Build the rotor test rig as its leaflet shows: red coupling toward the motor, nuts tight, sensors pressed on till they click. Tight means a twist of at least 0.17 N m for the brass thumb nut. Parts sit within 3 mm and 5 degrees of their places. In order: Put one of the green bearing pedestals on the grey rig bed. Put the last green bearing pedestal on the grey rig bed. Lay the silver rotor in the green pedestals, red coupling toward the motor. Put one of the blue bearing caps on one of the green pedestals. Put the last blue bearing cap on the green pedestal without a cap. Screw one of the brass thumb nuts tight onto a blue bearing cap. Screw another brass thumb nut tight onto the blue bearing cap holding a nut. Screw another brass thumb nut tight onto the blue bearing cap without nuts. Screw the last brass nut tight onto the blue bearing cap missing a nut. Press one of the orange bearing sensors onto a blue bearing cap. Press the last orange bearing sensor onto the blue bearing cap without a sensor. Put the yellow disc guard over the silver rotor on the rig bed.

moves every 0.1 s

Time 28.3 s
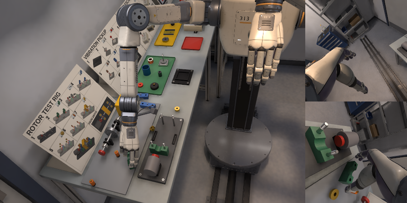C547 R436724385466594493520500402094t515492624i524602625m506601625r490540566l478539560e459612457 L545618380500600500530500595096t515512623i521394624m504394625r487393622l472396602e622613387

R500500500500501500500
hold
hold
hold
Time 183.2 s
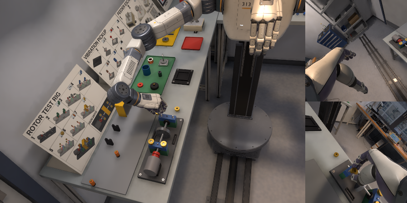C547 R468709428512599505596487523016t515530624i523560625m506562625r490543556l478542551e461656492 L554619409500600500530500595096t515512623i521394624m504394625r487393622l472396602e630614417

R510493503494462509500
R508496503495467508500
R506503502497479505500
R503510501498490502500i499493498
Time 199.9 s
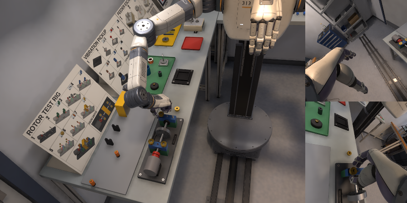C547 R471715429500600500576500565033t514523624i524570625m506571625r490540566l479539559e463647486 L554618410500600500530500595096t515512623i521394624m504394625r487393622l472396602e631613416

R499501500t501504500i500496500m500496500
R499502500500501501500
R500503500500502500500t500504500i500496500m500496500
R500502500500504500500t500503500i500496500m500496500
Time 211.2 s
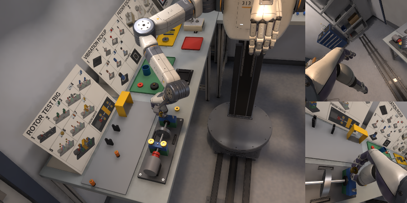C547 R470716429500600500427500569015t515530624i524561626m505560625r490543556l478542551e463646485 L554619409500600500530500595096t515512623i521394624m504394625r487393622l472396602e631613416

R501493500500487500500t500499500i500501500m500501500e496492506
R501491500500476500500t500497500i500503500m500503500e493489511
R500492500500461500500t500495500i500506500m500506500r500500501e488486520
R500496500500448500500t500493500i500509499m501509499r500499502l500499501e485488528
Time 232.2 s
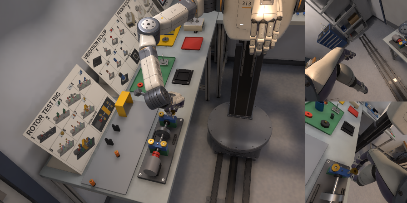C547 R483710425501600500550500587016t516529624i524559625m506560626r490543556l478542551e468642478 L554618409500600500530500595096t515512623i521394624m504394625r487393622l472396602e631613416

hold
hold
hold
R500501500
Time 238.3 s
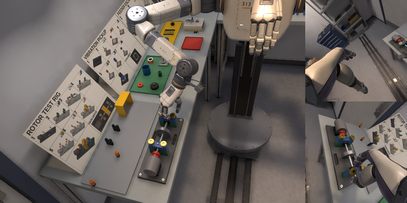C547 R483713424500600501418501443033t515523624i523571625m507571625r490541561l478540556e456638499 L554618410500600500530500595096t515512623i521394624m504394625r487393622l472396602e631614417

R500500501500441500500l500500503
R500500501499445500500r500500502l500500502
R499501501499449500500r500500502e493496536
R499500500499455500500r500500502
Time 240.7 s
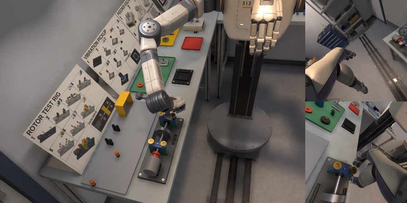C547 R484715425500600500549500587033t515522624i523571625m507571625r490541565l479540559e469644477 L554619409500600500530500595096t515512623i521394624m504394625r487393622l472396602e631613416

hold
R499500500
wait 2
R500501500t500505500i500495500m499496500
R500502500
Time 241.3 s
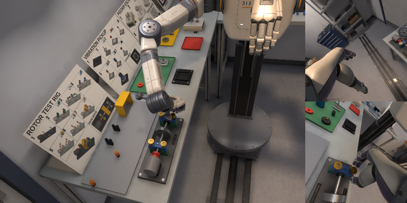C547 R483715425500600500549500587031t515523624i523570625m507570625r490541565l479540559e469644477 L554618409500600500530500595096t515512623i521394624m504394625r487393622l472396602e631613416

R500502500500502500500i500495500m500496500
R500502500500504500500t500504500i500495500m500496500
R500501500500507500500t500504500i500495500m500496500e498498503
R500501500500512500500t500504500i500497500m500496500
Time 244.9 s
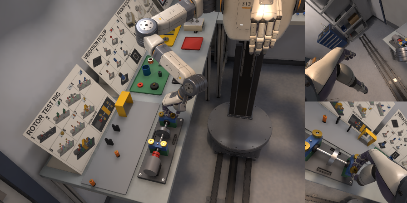C547 R483716425500600501408500540014t513531624i523563625m505559625r490542556l478542552e466644481 L554618410500600500530500595096t515512623i521394624m504394625r487393622l472396602e631614417

R500496498500495500500t502507498i500496499m500497499
R500493498499487500500t500499500i500501500m500501500
R501491497499476500500t500497500i499503500m500503500
R500491498499461500500t500496500i499504500m500505500
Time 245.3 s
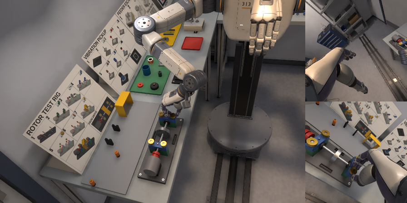C547 R483714425500600500402500518020t514529624i523565625m505563626r490542556l478542552e464643484 L554618409500600500530500595096t515512623i521394624m504394625r487393622l472396602e631614417

R500495499500448500500t501493500i500508500m500509499r500499504l500499501e481487533
R500498500500441501500t501495500i501505500m501509499l501497503e478487542
R500500501500440501500i501502500m501505500r501497504l500499503
R500501501500440500500r500499505l501499506
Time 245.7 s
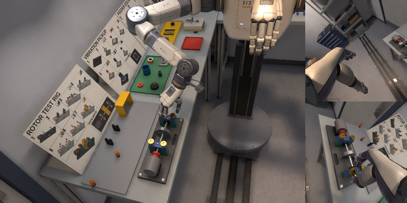C547 R483713425500600501418500442033t514524624i524571626m506571625r490540561l478540555e456639499 L554618410500600500530500595096t515512623i521394624m504394625r487393622l472396602e631613416

R500501501500442500500e484498552
R500499501499445500500r500501503
R500499501499449500500r500500502e493492536
R500500500500454499500l500500501
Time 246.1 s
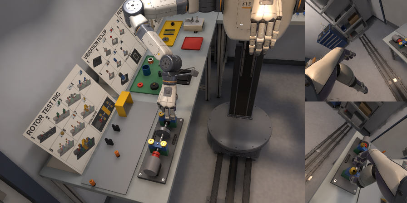C547 R484713425499600501478500402032t514523624i524571626m506571625r490540565l479539559e452637517 L554618410500600500531500595096t515512623i521394624m504394625r487393622l472396602e631614417

R499500499500462499500r500500501
R499501500500466499500
R499500500499469499500
R499500500499469500500
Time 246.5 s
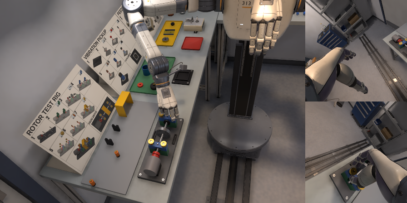C547 R484713425500600501525501403032t514523624i524571626m506571625r490540566l479539559e451635520 L554619409500600500530500595096t515512623i521394624m504394625r487393622l472396602e631613416

R499499499499470500500
R500499499500470500500
R500501500500469500500
R500501500500464500500
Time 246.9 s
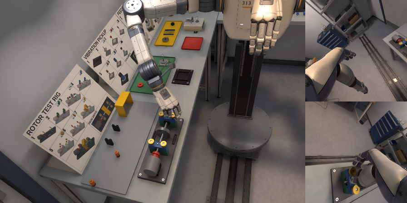C547 R483713425499600500563501422032t514523624i524571626m506571625r490540566l479539559e451637518 L554618410500600500530500595096t515512623i521394624m504394625r487393622l472396602e631613416

R500500500500458500500
R501500500500452500500
R501500499500446500500
R501500499500442500500e516507450
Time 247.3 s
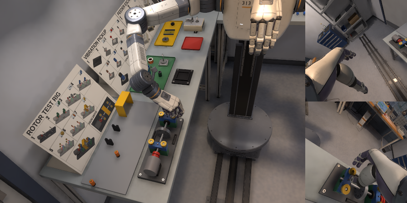C547 R483713425500600500598500479032t514523624i524571626m506571625r490540566l479539559e454643506 L554618410500600500530500595096t515512623i521394624m504394625r487393622l472396602e631613416

R500500499501441500500
R500501500501440501500e525501447
R500502500501440501500
R500503500500442501500
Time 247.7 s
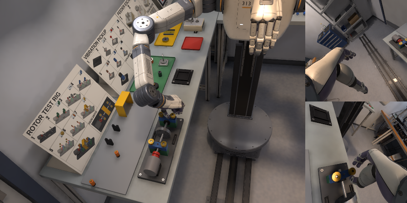C547 R484713425501600500582500557032t514523624i524571626m506571625r490540566l479539559e463644486 L554618409500600500530500595096t515512623i521394624m504394625r487393622l472396602e631613416

R500505500501450501500e523499467
R499506500501462501500
R498504500501479502500
R499501501500493501500
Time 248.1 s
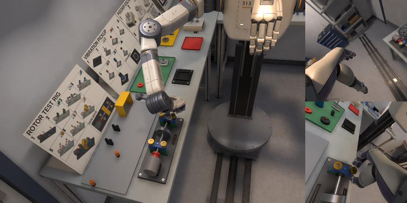C547 R484715425500600501549499587032t514523624i524571626m506571625r490540566l479539559e469644477 L554619409500600500530500595096t515512623i521394624m504394625r487393622l472396602e631613416

R499500501
hold
hold
hold
R500501499t501504501i500494500m500495500
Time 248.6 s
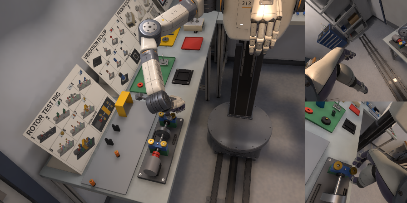C547 R483715425500600500549500587032t514523624i524571626m506571625r490540566l479539559e469644477 L554618410500600500530500595096t515512623i521394624m504394625r487393622l472396602e631613416

R500502500
R500502500500502500500t500504500i500494500m500495500
R500501500500504500500t500505500i500494500m500495500
R500501500500507500500t500505500i500494500m500495500
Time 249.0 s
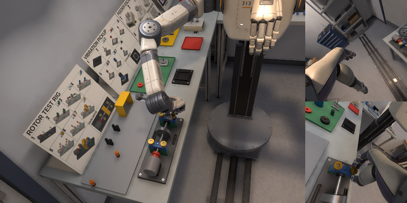C547 R483716425500600500551500586021t515528625i524563626m506565625r490540566l479539559e469644477 L554618410500600500530500595096t515512623i521394624m504394625r487393622l472396602e631613416

R500501500500512500500t500500499i500496500m500495500
R500501500500520500500t500499499i499499499m500495500
R499501500500529500500m500495500e489500514
R499500500500542500500t502510498i499494498m500497498l500500499
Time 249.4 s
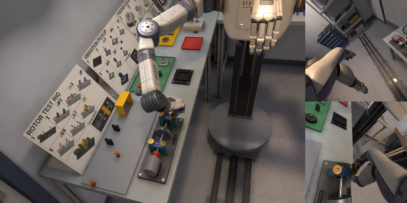C547 R484716425500600500572500570020t514526624i524562625m506560626r490540566l479539559e466645481 L554618410500600500530500595096t515512623i521394624m504394625r487393622l472396602e631613416

R499500500499555500500t503520495i499490497m500494496r500500497l500500497
R499500500499563500500t503526492i498486496m499490494l501500497e472497550
R499499501499565500500t503524492r500500497
R500499501500565500500r500500497l501501498
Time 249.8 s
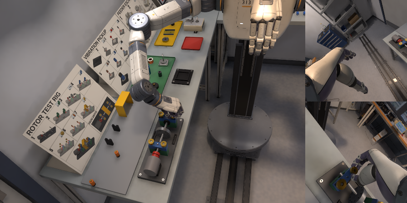C547 R483716425499600501600501497015t513530624i525561626m506560625r490540563l479539557e457644498 L554618410500600500530500595096t515512623i521394624m504394625r487393622l472396602e631613416

R500500501499563499500t505522493l501500498e482492552
R501499500499554499500t507522493r500500497l500500498
R501499500499544499500r500500497l500500498e494486529 Le500501501
R501500500499538500500
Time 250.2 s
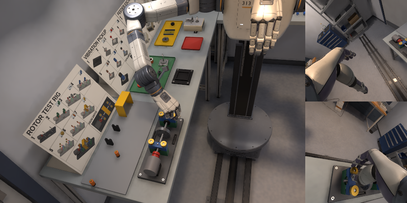C547 R483716425500600501570501429015t512530624i525560626m505560624r490540560l479540554e452640515 L554618410500600500531500595096t515512623i521394624m504394625r487393622l472396602e631613416

R501500501499535501500r500501498l500501498
R501500501499532500500
R502500501500530500500
R502500501500529500500i497487495r500501498l500501499
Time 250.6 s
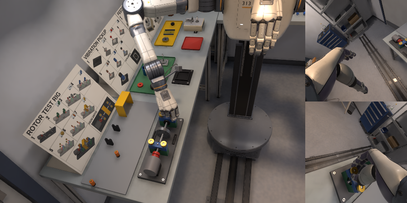C547 R483716425500600500532500405014t513530624i525560626m505560624r490541558l479541552e451636519 L554618409500600500530500595096t515512623i521394624m504394625r487393622l472396602e631613416

R502500501500531500500
R502500501500534500500
R502500500500537501500t507522492r499502499
R502500500500539501500
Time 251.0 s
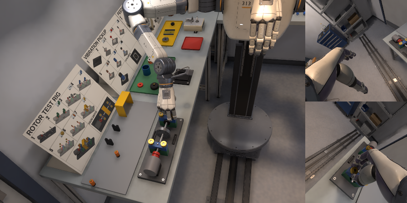C547 R483716425500600500486500401014t512531624i525560626m505560625r490542556l478542551e451637518 L554619409500600500530500595096t515512623i521394624m504394625r487393622l472396602e631613416

R502500500500548501500
R502500500500557500500e510504457
R502500499500562500500
R502500499501564501500
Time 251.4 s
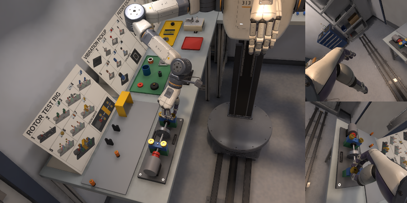C547 R483716425501600499423500436014t513531624i525560626m505560624r490543556l478542551e454639504 L554618410500600500530500595096t515512623i521394624m504394625r487393622l472396602e631613416

R502500499501565501500e524508443
R502500499501564501500
R501500499501555500500
R501500499502546500500e518511472
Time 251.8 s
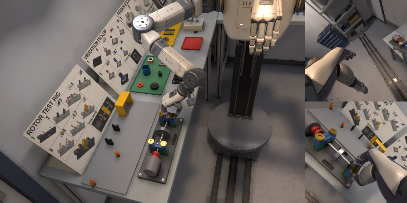C547 R483716425500600499401500516014t513531624i525561626m505560624r490543556l478542551e463644486 L554618410500600500530500595096t515512623i521394624m504394625r487393622l472396602e631613417

R501500499502528500500t507521493i496485495
R501500499501512500500
hold
hold
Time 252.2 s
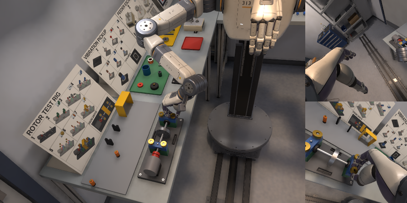C547 R483716425500600500408500540015t515531624i524561626m505560624r490543556l478542551e466645482 L554618410500600500530500595096t515512623i521394624m504394625r487393622l472396602e631613416

R501500499
R501499499501499500500t502512497i499491497m500495498
R501497499501498500500t500501500i500499500m500499500
R501495499500492500500t500498500i500502500m500502500
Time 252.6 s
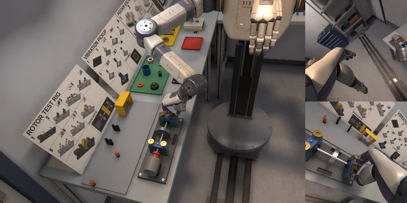C547 R483716425500600500408500539016t515530624i525562626m505560625r490543556l478542551e466645482 L554618410500600500530500595096t515512623i521394624m504394625r487393622l472396602e631613416

R501493499500483500500t500496500i499504500m500504500
R500493499500470500500t500492500i500510499m500509500r500499502l500499501
R500495500501455500500i499509499m501509500r500498504l501498503e483487526
R500498501500445500500t500497500i500505499m501506500r501497505l501498505e481486535
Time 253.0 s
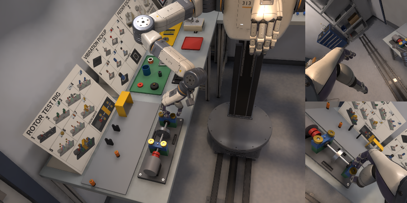C547 R483714425500600500400500502032t515523624i524571626m505569625r490542558l478541552e462642488 L554619409500600500530500595096t515512623i521394624m504394625r487393622l472396602e631613416

R500499501500441500500i500500499m501502500r500499506l501499505
R500500501500441500500i500498500l500500503
R499499500500440500500r500500504l500500502e481495554
R500500501500442500500r500500502l500500502
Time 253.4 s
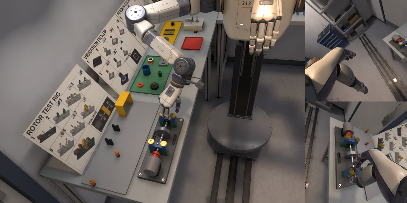C547 R483714425500600501430500429033t515523624i524571625m506571625r490541564l478540557e454639506 L554618410500600500530500595096t515512623i521394624m504394625r487393622l472396602e631613416

R500499500499447499500r500500502
R500501501500451499500e495494531
R499500500499458499500
R499500499499464499500
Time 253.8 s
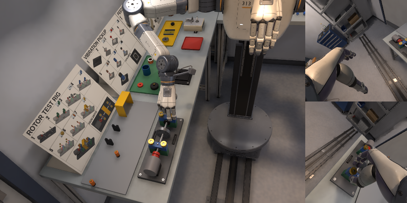C547 R484714425500600501491501400033t515523624i524570625m506571625r490541566l478539559e451637519 L554619410500600500530500595096t515512623i521394624m504394625r487393622l472396602e631614417

R499500499500469499500
R498500499500469500500
R499500500500469500500
R499500500499469500500
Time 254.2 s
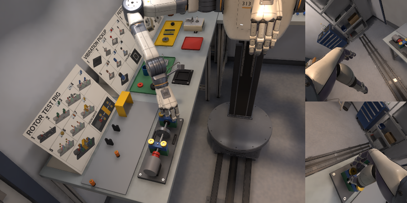C547 R483714425500600501534501406033t515523624i524570625m506571625r490541566l478539559e451636520 L554618410500600500530500595096t515512623i521394624m504394625r487393622l472396602e631613417

R500500500500469500500
R500500500500466500500
R500500500500460500500
R501500500500455499500
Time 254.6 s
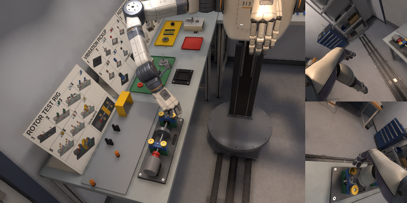C547 R483713425499600501573501432033t515523624i524570625m506571625r490541566l478539559e452640515 L554618410500600500530500595096t515512623i521394624m504394625r487393622l472396602e631613417

R501500499500449499500
R501500499500444500500e514507453
R500500499500441500500
R500500500500441501500e522502449
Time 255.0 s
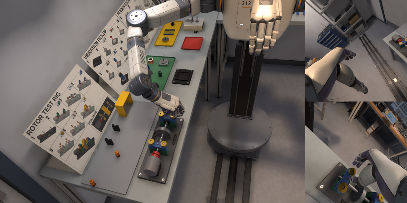C547 R483713425500600500600500500033t515523624i524570625m506571625r490541566l478539559e456643499 L554618410500600500530500595096t515512623i521394624m504394625r487393622l472396602e631613416

R500502500500440501500
R500502500500441501500e526500455
R500504500501447501500
R499505500501454502500
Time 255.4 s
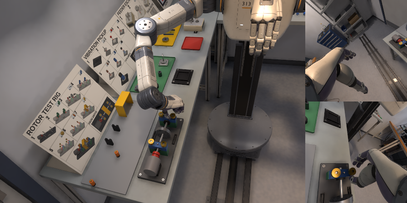C547 R484714425501600499570500571033t515523624i524570625m506571625r490541566l478539559e466644481 L554619409500600500530500595096t515512623i521394624m504394625r487393622l472396602e631614417

R499505500501470502500
hold
R499501500500497501500
hold
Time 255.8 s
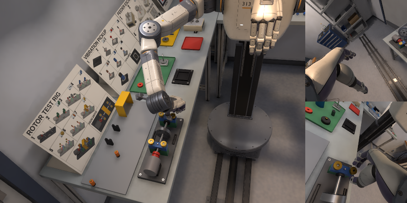C547 R484715425500600500549500587033t515523624i524570625m506571625r490541566l478539559e469645477 L554618410500600500530500595096t515512623i521394624m504394625r487393622l472396602e631613417

hold
Rt500505500i500495500m500495500
R500501500500501500500
R500502500500502500500i500495500m500495500e500498501
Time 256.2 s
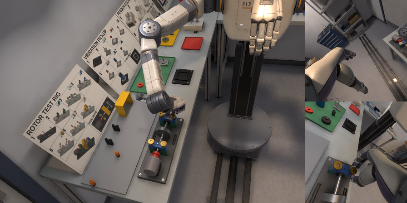C547 R484716425500600500549500587024t515527624i524566625m506567625r490541566l478539559e469645477 L554618409500600500530500595096t515512623i521394624m504394625r487393622l472396602e631614417

R499502500500504500500t500504500i500495500m500495500e500499499
R499501500500507500500t500504500i500495500m500495500e498500503
R500501500500512500500t500504500i500497500m500495500
R500501500500520500500t500499500i500500499m500495500
